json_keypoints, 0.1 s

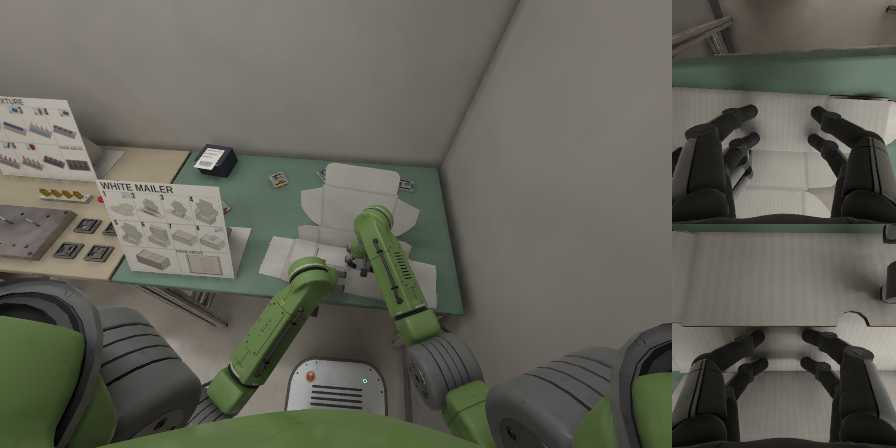R 449 -60 879, 9 0 -100, 10 99 1, 41, tips 19 -29 146, 18 28 146, -18 28 147, -18 -28 147. L 374 58 906, 39 -5 -92, 11 99 -1, 59, tips 18 37 146, 18 -38 147, -18 -37 147, -18 38 147. Base. Head 4 56. Camera 97 7 1608, 56 4 -83, 7 -100 0
{"right": {"points": [438.1, -59.6, 998.8, 446.2, -89.9, 879.1, 452.5, -29.7, 879.6], "thumb": [18.5, -28.5, 146.4], "index": [18.4, 28.0, 146.5], "middle": [-18.4, 27.6, 146.5], "ring": [-18.4, -27.7, 146.6]}, "left": {"points": [327.7, 64.3, 1016.2, 378.4, 97.2, 905.4, 370.0, 18.8, 906.3], "thumb": [18.5, 37.4, 146.5], "index": [18.4, -37.5, 146.7], "middle": [-18.4, -37.5, 146.9], "ring": [-18.4, 37.9, 146.6]}, "base": [0.0, 0.0, 0.000], "head": [0.069, 0.979]}

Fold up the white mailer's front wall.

{"right": {"points": [436.6, -60.2, 988.4, 443.6, -96.9, 868.9, 451.0, -26.1, 868.8], "thumb": [19.0, -30.8, 147.0], "index": [18.4, 36.5, 148.7], "middle": [-18.4, 28.1, 146.7], "ring": [-18.4, -28.1, 146.7]}, "left": {"points": [308.2, 66.2, 1015.9, 366.8, 98.6, 908.9, 357.7, 20.4, 909.2], "thumb": [18.5, 37.5, 147.2], "index": [18.4, -37.3, 146.8], "middle": [-18.4, -51.5, 147.9], "ring": [-18.4, 38.2, 146.7]}, "base": [-0.1, 0.0, 0.000], "head": [0.068, 0.978]}
